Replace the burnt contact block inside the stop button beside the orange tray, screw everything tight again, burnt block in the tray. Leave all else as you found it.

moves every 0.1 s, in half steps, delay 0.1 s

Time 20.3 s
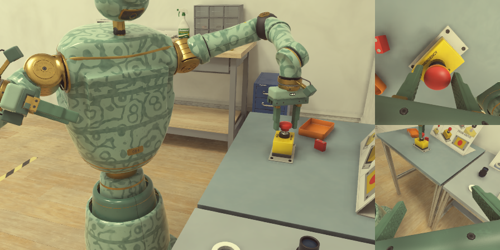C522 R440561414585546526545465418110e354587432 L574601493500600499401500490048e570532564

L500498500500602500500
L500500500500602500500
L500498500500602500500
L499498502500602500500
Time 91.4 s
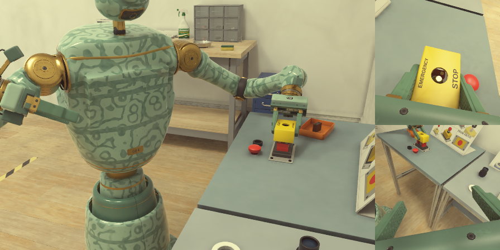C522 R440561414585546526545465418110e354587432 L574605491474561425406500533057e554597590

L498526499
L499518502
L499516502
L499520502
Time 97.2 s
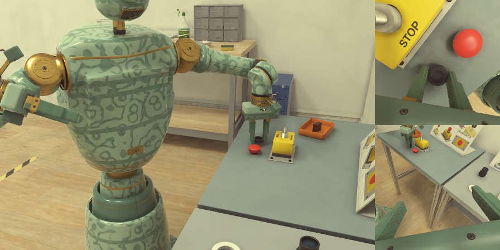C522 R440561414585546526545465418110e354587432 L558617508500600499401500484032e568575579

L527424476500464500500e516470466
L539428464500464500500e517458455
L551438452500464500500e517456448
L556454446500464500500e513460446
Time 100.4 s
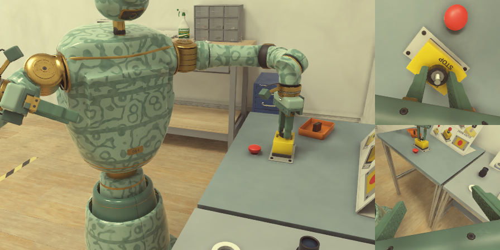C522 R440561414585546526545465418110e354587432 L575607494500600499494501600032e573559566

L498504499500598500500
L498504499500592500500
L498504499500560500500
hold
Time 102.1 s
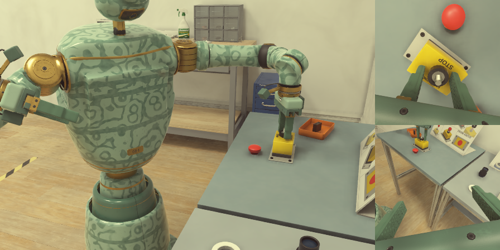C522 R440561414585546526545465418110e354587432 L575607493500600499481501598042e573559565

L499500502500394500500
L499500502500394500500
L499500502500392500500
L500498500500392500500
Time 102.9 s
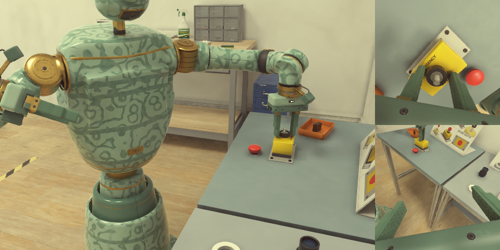C522 R440561414585546526545465418110e354587432 L575607493499600499404499473042e573564565

L499500502500392500500
L499498502501392498500
L500500500502392501500
L498500499502392501500e500506496
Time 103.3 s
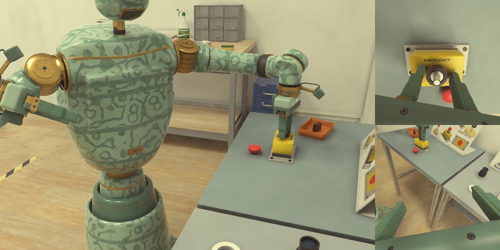C522 R440561414585546526545465418110e354587432 L575607493500600499454499411042e573569564

L499500502500394500500e501496498
L499498502500394500500
L499498502500394500500e500500500
L500500500500392500500e502494501
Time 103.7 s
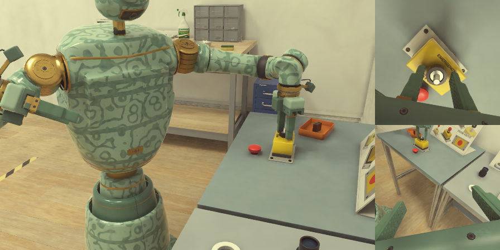C522 R440561414585546526545465418110e354587432 L575607493500600499535499406042e572570564

L500500500500392500500
L499498502502392501500e500500500
L499498502502392501500e500492500
L499498502500394500500
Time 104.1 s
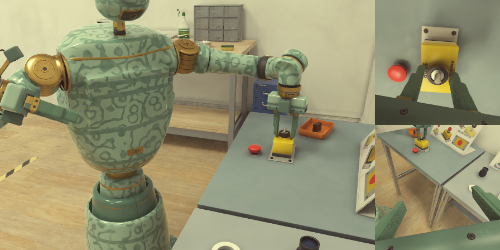C522 R440561414585546526545465418110e354587432 L575607493500600499593500462042e573570564

L500500500500394500500
L500500500500418500500
L500500500500460500500
hold
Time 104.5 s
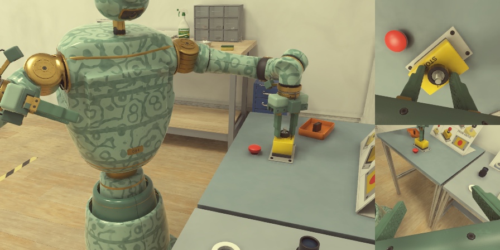C522 R440561414585546526545465418110e354587432 L575607493500600500594500535042e572571563

hold
L500498500500500500477
hold
hold
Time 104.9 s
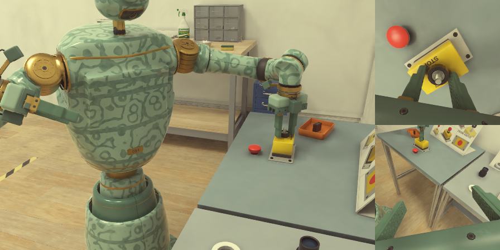C522 R440561414585546526545465418110e354587432 L575607493500600500592500540032e572571563

hold
L497500501500526500500
L497500501500570500500
L497500501500598500500
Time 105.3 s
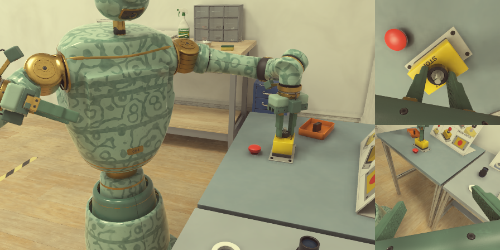C522 R440561414585546526545465418110e354587432 L575607493500600500597500525032e572571563

L497500501500608500500
L499500502500608500500
L499500502500608500500
L500500500500608500500
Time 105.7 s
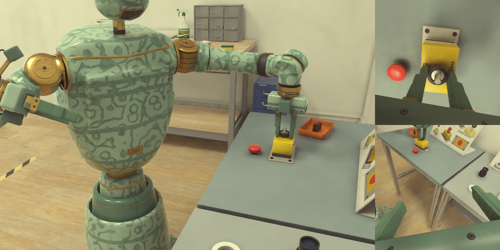C522 R440561414585546526545465418110e354587432 L575607493500600499584500446032e573567564

L500500500500606500500
L502500501500606500500
L502500501500608500500
L503500499500608500500
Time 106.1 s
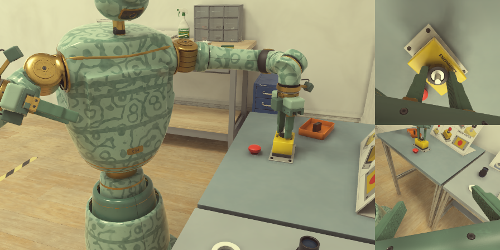C522 R440561414585546526545465418110e354587432 L575607494500600499518499402032e573564565

L503500499500608500500
L501500498500606500500
L502500496500608500500
L502500496500608500500
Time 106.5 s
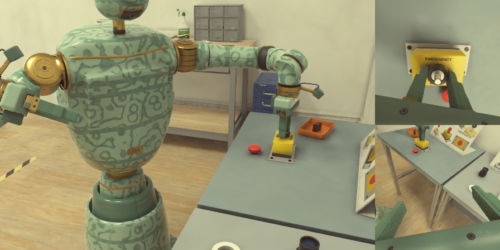C522 R440561414585546526545465418110e354587432 L575607494500600499440499420032e573561566

L502500496498608499500
L502500496498606499500
L500500496498608499500
L500500496497608501500
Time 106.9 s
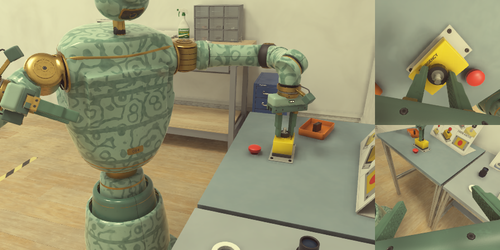C522 R440561414585546526545465418110e354587432 L575607494500600500401500489032e573559566

L500500496499608502500
L498500495499608502500
L497500496499608502500
L497500496499608502500
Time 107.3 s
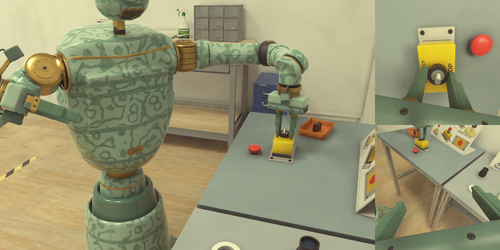C522 R440561414585546526545465418110e354587432 L575607494500600500425500566032e573557566

L497500496499608502500
L496500498499608502500
L496500498499608502500
L496500498502608501500
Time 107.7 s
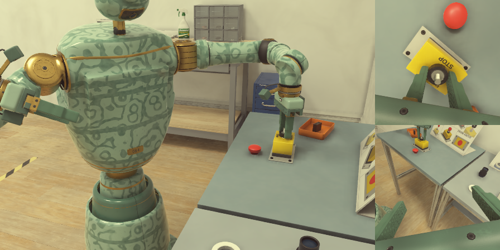C522 R440561414585546526545465418110e354587432 L575607494500600499498501600032e573555566

L496500498502608501500
L496500500502584501510
L497498501502538501500
hold
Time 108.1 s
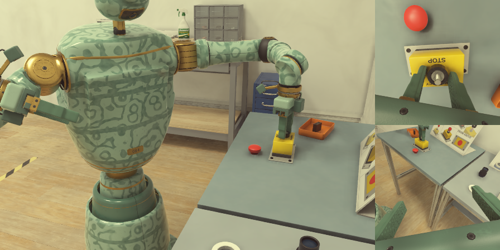C522 R440561414585546526545465418110e354587432 L575607493500600499561501579042e573553566

L500498500500500500500
L500500500
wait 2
L499498502500454500500
L499500502500408500500
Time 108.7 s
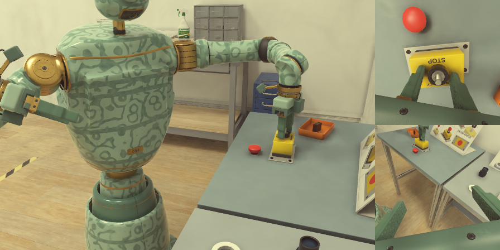C522 R440561414585546526545465418110e354587432 L575607493500600499558501581042e573553566

L499500502500394500500
L500500500500394500500
L500498500500392500500
L500498500500392500500
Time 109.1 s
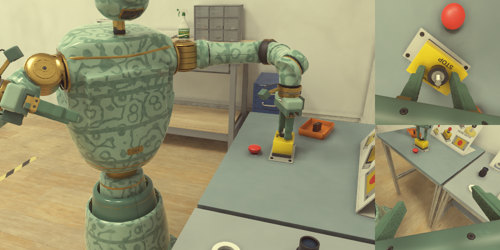C522 R440561414585546526545465418110e354587432 L575607493499600499481500598042e573555566

L499500502500392500500
L499500502500392500500e500502500
L499500502500394500500
L500498500498392499500
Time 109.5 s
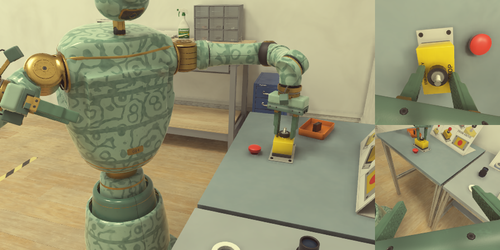C522 R440561414585546526545465418110e354587432 L575607493499600499415499552042e573557566

L498498499500392500500
L499500502500394500500
L500500500501392498500
L500498500500392500500
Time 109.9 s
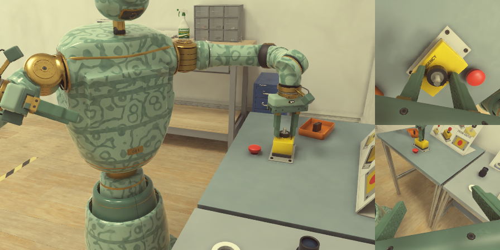C522 R440561414585546526545465418110e354587432 L575607493500600499404499473042e573559566

L500500500500392500500
L499500502500394500500
L497498501500392500500
L497498501500392500500
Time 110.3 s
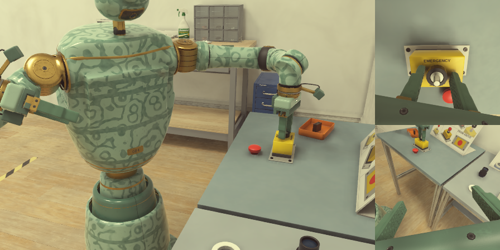C522 R440561414585546526545465418110e354587432 L575607493500600499454499411042e573561566

L500500500500392500500
L500500500500392500500
L499500502502392501500
L499500502502394501500
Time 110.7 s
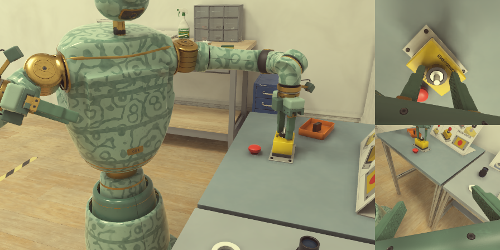C522 R440561414585546526545465418110e354587432 L575607493500600499535499406042e573564565

L500500500500394500500
L500500500500392500500
L499500502500394500500
L497498501500394500500
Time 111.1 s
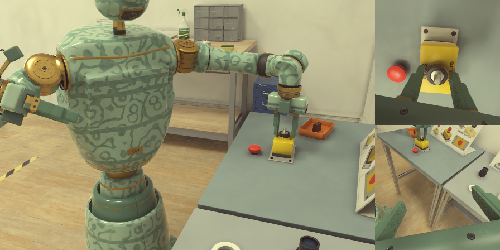C522 R440561414585546526545465418110e354587432 L575607493500600499593500462042e573567564

L498498499500392500500
L500500500500400500500
L499500502500438500500
hold
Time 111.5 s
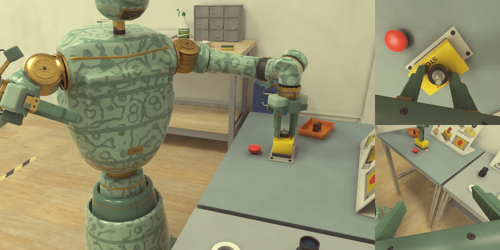C522 R440561414585546526545465418110e354587432 L575607493500600499593500536042e572571563

L500498500500498500500
L500498500500500500477
hold
L499500502
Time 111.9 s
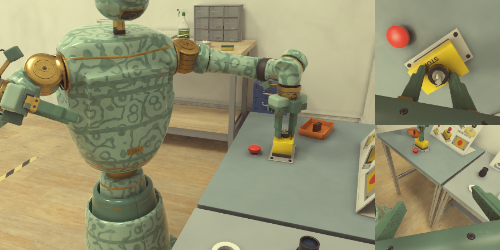C522 R440561414585546526545465418110e354587432 L575607493500600499592500540032e572572563

hold
L497500501501508503500
L497500501501546503500
L497500501500588500500
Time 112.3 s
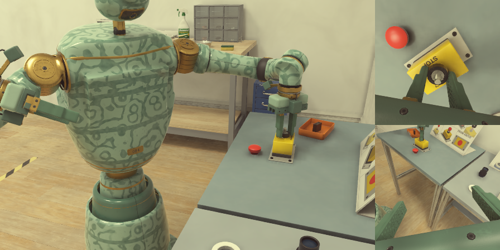C522 R440561414585546526545465418110e354587432 L575607493500600500595500533032e572571563

L497500501500604500500
L499500502500608500500
L499500502500608500500
L499500502500608500500
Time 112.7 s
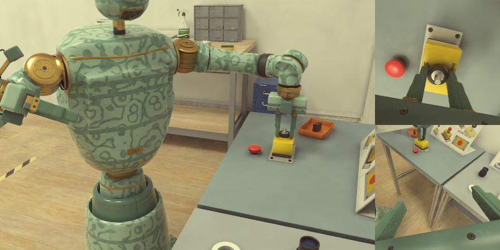C522 R440561414585546526545465418110e354587432 L575607493500600499590500456032e573568564

L500500500500608500500
L502500501500608500500
L502500501500608500500
L503500499500606500500
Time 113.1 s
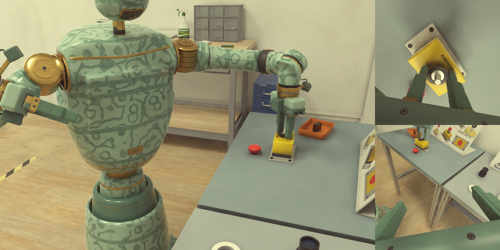C522 R440561414585546526545465418110e354587432 L575607494500600499528499404032e573564565

L503500499500608500500
L503500499500608500500
L503500499500608500500
L502500496498608499500
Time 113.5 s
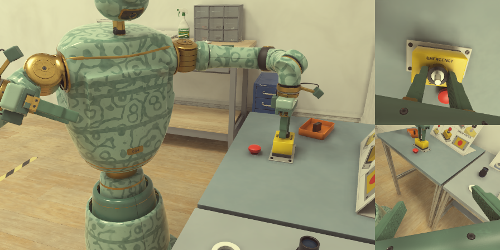C522 R440561414585546526545465418110e354587432 L575607494499600499449499414032e573561566

L502500496498608499500
L502500496498608499500
L500500496498608499500
L500500496498608499500
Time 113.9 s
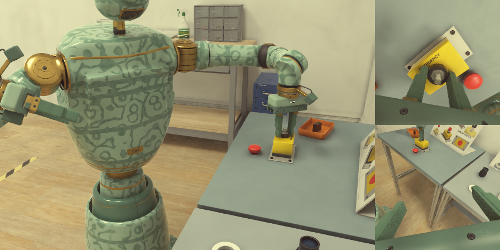C522 R440561414585546526545465418110e354587432 L575607494500600500402500479032e573559566

L500500496497608501500
L500500496499608502500
L497500496499608502500
L497500496499606502500
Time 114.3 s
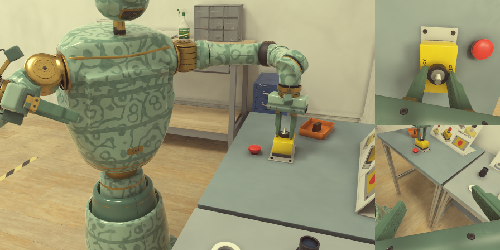C522 R440561414585546526545465418110e354587432 L575607494500600500419500558032e573557566

L497500496499608502500
L497500496499608502500
L496500498499608502500
L496500498500608500500
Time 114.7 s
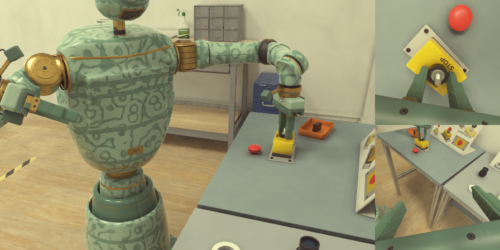C522 R440561414585546526545465418110e354587432 L575607494500600499487501599032e573555566

L496500498502608501500
L496500500502600501510
L496500500502562501500
L497500501500522500500
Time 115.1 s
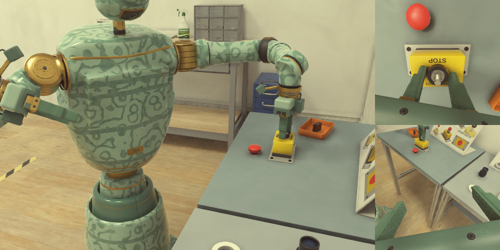C522 R440561414585546526545465418110e354587432 L575608493500600499559501581042e573553566

hold
hold
L500498500
hold
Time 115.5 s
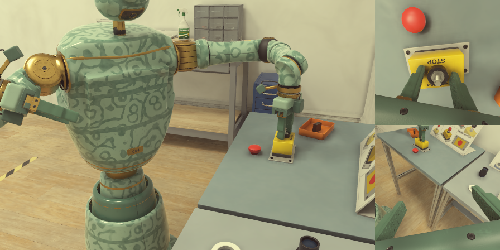C522 R440561414585546526545465418110e354587432 L575608493500600499562501578042e573553566

hold
hold
L499500502500454500500
L499500502500408500500
L500500500500392500500
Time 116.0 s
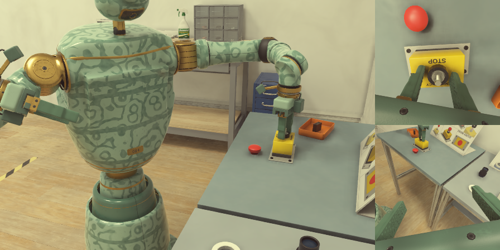C522 R440561414585546526545465418110e354587432 L575608493500600499551501586042e573554566

L500498500500392500500
L499498502500392500500e500502500
L500498500500392500500
L500500500500392500500
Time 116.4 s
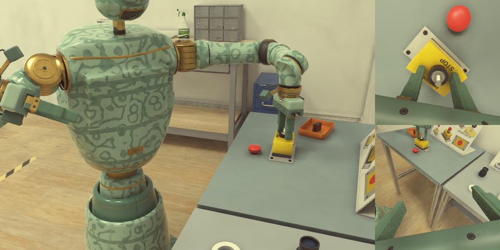C522 R440561414585546526545465418110e354587432 L575608493500600500471500596042e573555566

L499500502500394500500
L499500502498392499500
L500500500498392499500
L500498500500392500500
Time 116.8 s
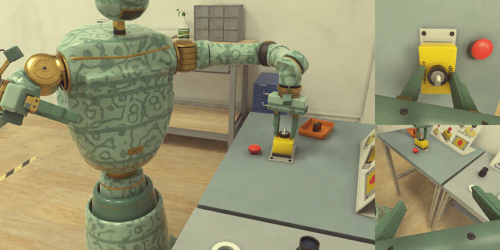C522 R440561414585546526545465418110e354587432 L575608493500600499410500543042e573557566

L500498500500394500500
L497500501500394500500
L497500501500392500500
L500500500500392500500
